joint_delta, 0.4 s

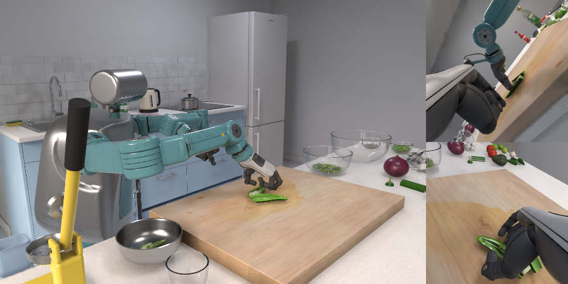R joints 119 49 -98 98 77 -63 83, 633 -200 51, 2 41 -91, 93 -33 -13, 21, tips 17 22 107, 17 72 107, 7 44 74. L joints 108 12 -83 125 28 -82 70, 479 -104 109, 53 -20 -82, -59 60 -53, 0, tips 21 -44 80, 17 -47 124, 6 -44 74. Torso joints 182. Camera 504 -1213 431, -2 97 -22, 100 2 -1

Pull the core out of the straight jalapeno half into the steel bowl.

R536423474453499372480500t500500500i500500500m500500500 L499491497485496507495500t500500500i500498501m500500500
